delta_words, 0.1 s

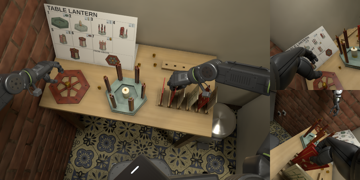R 168 877 327, -1 100 0, -100 -1 9, 2, tips 13 32 104, 18 47 105, 4 46 104, -11 42 102, -23 43 92. L -308 803 353, 27 96 6, -36 15 -92, 30, tips 12 -18 105, 20 -60 105, 6 -61 105, -8 -34 55, -18 -33 50. Base. Camera 1063, 0 94 34, 100 0 0

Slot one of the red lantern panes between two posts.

R left 5 up 29 near 2 cw 2 close 2t500503499i500499500m500500500r500499500l500500500 L right 0 close 1t500500500r500500500l500500500
